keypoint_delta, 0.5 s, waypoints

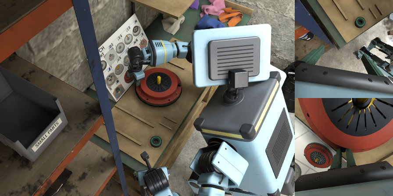R -59 1165 916, 0 100 0, 46 0 -89, 14. L 11 1083 381, -9 88 47, 98 0 19, 110. Base. Camera 1237, 0 82 57, 100 0 0

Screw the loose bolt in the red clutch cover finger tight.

R499500503515500490485500510 L500500500
